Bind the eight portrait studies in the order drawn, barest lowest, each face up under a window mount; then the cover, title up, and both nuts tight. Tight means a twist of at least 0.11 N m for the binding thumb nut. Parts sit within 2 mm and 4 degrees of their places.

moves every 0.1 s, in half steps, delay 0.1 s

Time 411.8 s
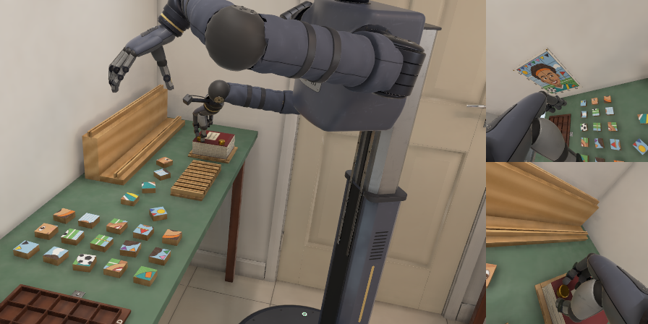C525 R475657623500600500455500589014t510526625i521565625m506545569r490541562l479541556e567615610 L450576493500600500597500525096t515512623i521394624m504394625r487393622l472396602e499534422

Rt494508500i506493500
Rt502508500i499492499
Rt507509499i495491498
Rt508506499i495493498
Ri496495498
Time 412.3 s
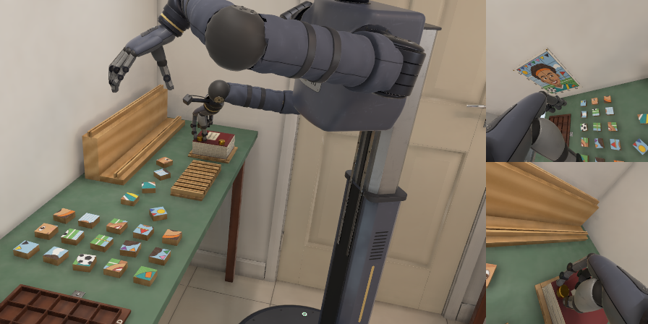C525 R475657623500600500455500589000t503535625i528555625m506545569r490541562l479541556e567615610 L450576493500600500597500525096t515512623i521394624m504394625r487393622l472396602e499534422

Rt508504499i496495498
R500500500i495496498
Rt509504499i495496498
Rt510505499i494496498
Rt510506498i494495497
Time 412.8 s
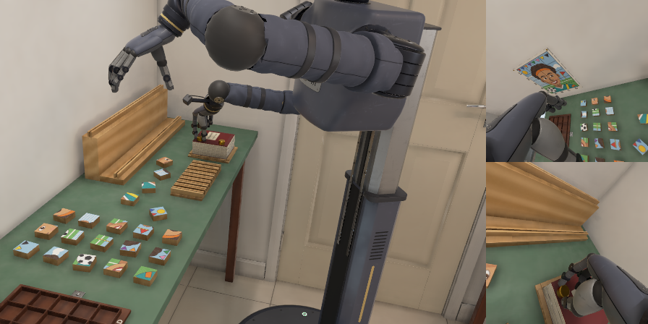C525 R475657623500600500455500589005t507531625i523558625m506545569r490541562l479541556e567615610 L450576493500600500597500525096t515512623i521394624m504394625r487393622l472396602e499534422

Rt510507498i495494497
Rt509508498i497493498
Rt505501500i498500500
Rt503498500i498502500
Rt502496500i499504500
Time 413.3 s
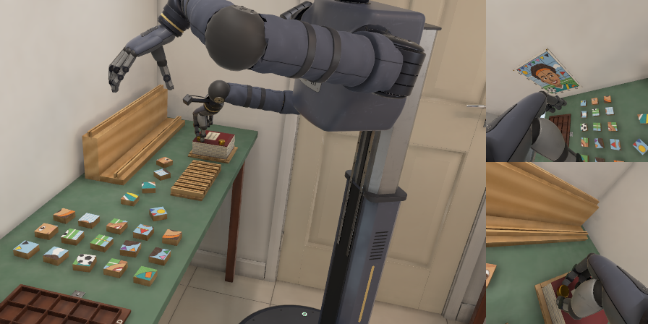C525 R475657623500600500455500589010t515528625i516562626m506545569r490541562l479541556e567615610 L450576493500600500597500525096t515512623i521394624m504394625r487393622l472396602e499534422

Rt499497499i500503499
Rt493499500i506501500
Rt487503500i511497500
Rt486506500i513494500
Rt491508500i509493500
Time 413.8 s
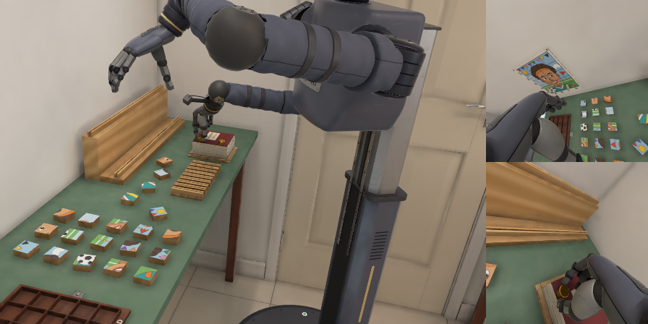C525 R475657623500600500455500589012t507527625i524563625m506545569r490541562l479541556e567615610 L450576493500600500597500525096t515512623i521394624m504394625r487393622l472396602e499534422

Rt499508499i502493499
Rt505509499i497492498
Rt507508499i494491498
Rt507505500i495494499
Rt507504500
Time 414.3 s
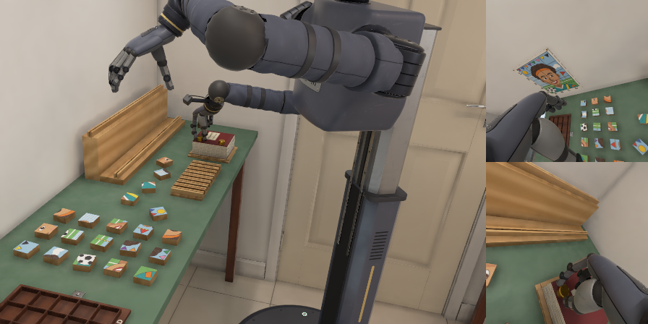C525 R475657623500600500455500589001t503534624i528556625m506545569r490541562l479541556e567615610 L450576493500600500597500525096t515512623i521394624m504394625r487393622l472396602e499534422

Rt508504499i496495497
Rt509504499i495496497
Rt510505498i494496497
Rt510505499i494495498
Rt510507498i494494498
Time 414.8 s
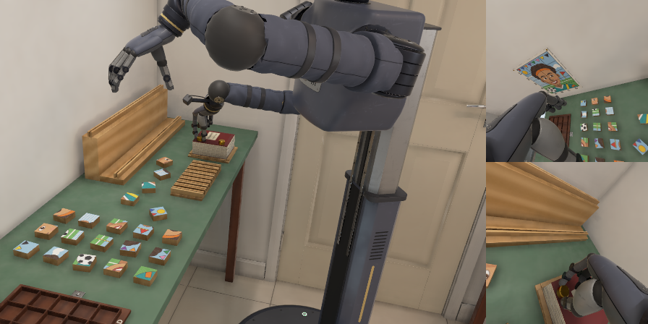C525 R475657623500600500455500589007t507531624i522559625m506545569r490541562l479541556e567615610 L450576493500600500597500525096t515512623i521394624m504394625r487393622l472396602e499534422

Rt510508498
hold
Rt504499500i499501500
Rt502496500i499504500
hold
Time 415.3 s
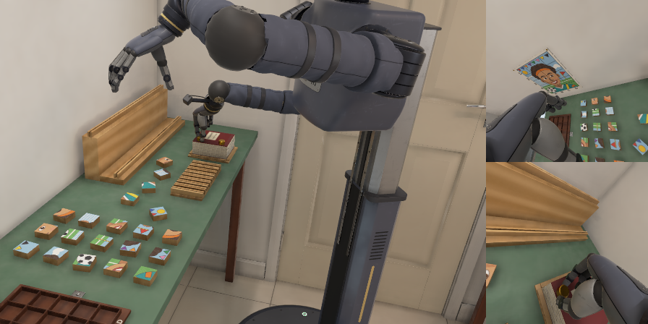C525 R475657623500600500455500589010t516528625i516562626m506545569r490541562l479541556e567615610 L450576493500600500597500525096t515512623i521394624m504394625r487393622l472396602e499534422

Rt496498499i504502499
Rt489501500i510499500
Rt485505500i513495500
Rt487507500i511494500
Rt495508499i504493499
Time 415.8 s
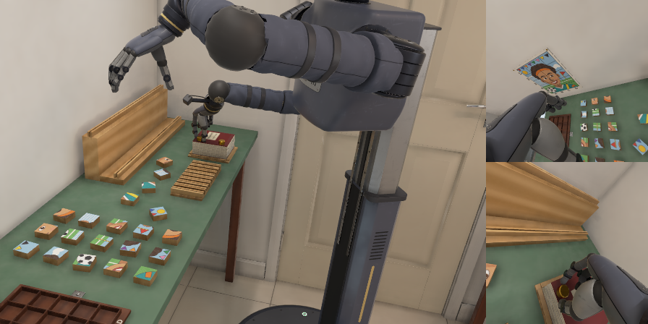C525 R475657623500600500455500589010t503528625i527562626m506545569r490541562l479541556e567615610 L450576493500600500597500525096t515512623i521394624m504394625r487393622l472396602e499534422

Rt503509499i498492498
Rt508509499i495491498
Rt508505500
Ri496495499
Rt508504500i496495498
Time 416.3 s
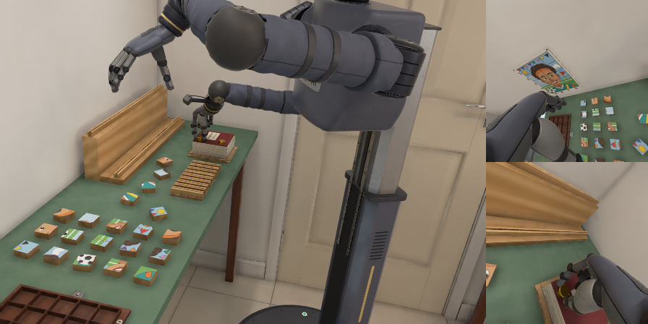C525 R475657623500600500455500589001t503534624i528556625m506545569r490541562l479541556e567615610 L450576493500600500597500525096t515512623i521394624m504394625r487393622l472396602e499534422

Rt509504499i495496498
Rt510504499i494496498
Rt511505498i494496497
Rt511506498i494494497
Rt510507498i495493497
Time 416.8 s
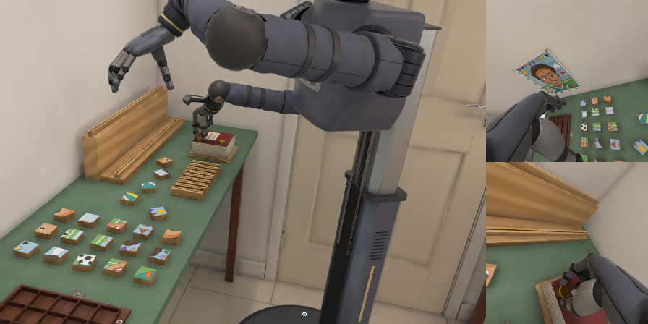C525 R475657623500600500455500589007t508530624i521560625m506545569r490541562l479541556e567615610 L450576493500600500597500525096t515512623i521394624m504394625r487393622l472396602e499534422

Rt509508498
Rt505500500i498500500
Rt503498500i499503500
Rt502496500i499504500
Rt498497500i502503500
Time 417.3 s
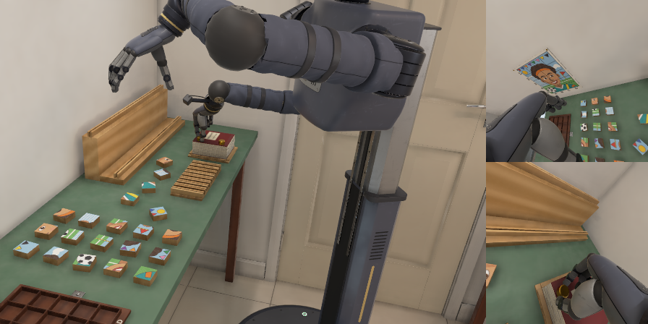C525 R475657623500600500455500589012t516527625i515563625m507545569r490541562l479541556e567615610 L450576493500600500597500525096t515512623i521394624m504394625r487393622l472396602e499534422

Rt492499500i508500500
Rt486504500i512496500
Rt486507500i512493500
Rt492508499i507493499
Rt500508499i500493499
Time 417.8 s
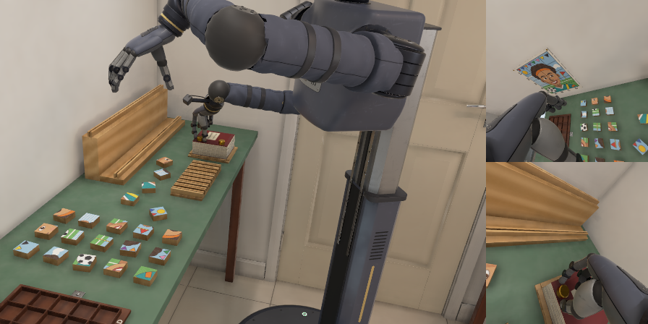C525 R475657623500600500455500589008t501529625i529560626m506545569r490541562l479541556e567615610 L450576493500600500597500525096t515512623i521394624m504394625r487393622l472396602e499534422

Rt506509499i496492498
Rt507508499i495492498
Rt507505500i496495499
Rt508504500i496495498
Ri495495498
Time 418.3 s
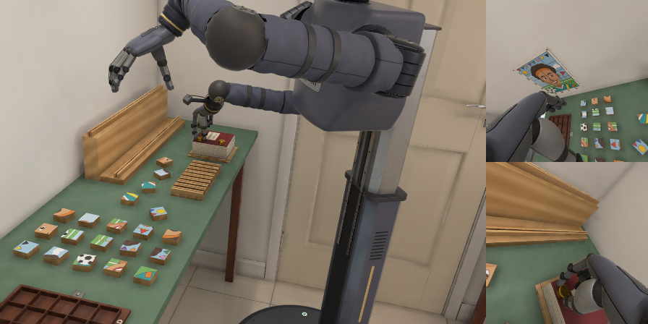C525 R475657623500600500455500589002t503534624i527556625m506545569r490541562l479541556e567615610 L450576493500600500597500525096t515512623i521394624m504394625r487393622l472396602e499534422

Rt509504499i494496498
Rt510504498i494496497
Rt511505498i494495497
Rt511507498i495494497
Rt509508498
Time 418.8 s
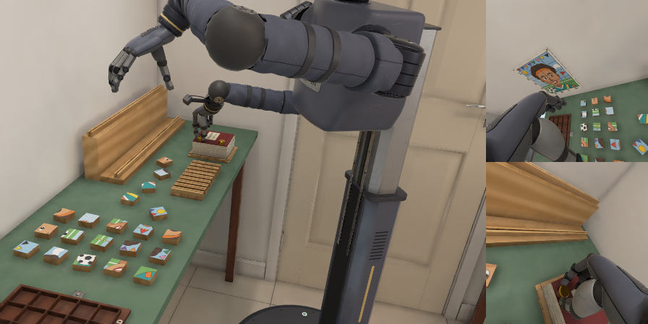C525 R475657623500600500455500589009t511529624i518561625m506545569r490541562l479541556e567615610 L450576493500600500597500525096t515512623i521394624m504394625r487393622l472396602e499534422

Rt508509498
Rt504499500i499501500
Rt503496500i499504500
Rt500496500
Rt494498500i505502500
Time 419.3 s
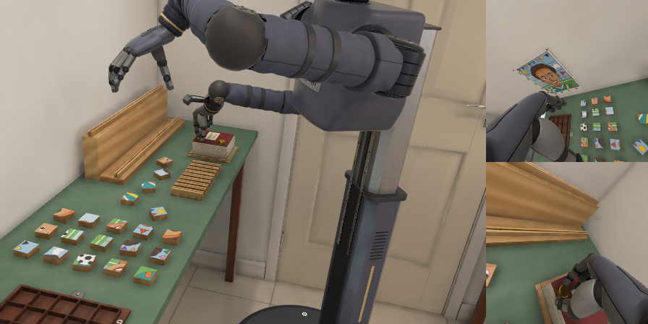C525 R475657623500600500455500589014t517526625i516564625m507545569r490541562l479541556e567615610 L450576493500600500597500525096t515512623i521394624m504394625r487393622l472396602e499534422

Rt488502500i511498500
Rt485506500i513494500
Rt489508500i509493500
Rt497508499i503493499
Rt504508499i497492498
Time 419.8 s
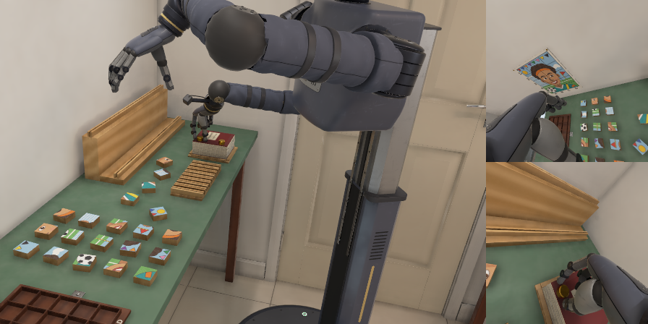C525 R475657623500600500455500589004t500533625i530558625m506545569r490541562l479541556e567615610 L450576493500600500597500525096t515512623i521394624m504394625r487393622l472396602e499534422

Rt507508499i495492498
Rt508505500
Ri496495499
Rt508504499i496496498
Rt509504499i495496498
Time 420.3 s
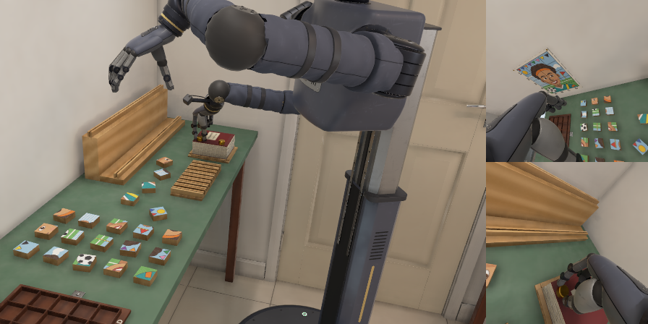C525 R475657623500600500455500589002t503534625i526557625m506545569r490541562l479541556e567615610 L450576493500600500597500525096t515512623i521394624m504394625r487393622l472396602e499534422

R500502500t510504499i494496498
Rt511505499i494495498
Rt511506498i494495497
Rt510507498
Rt508508498i497493498
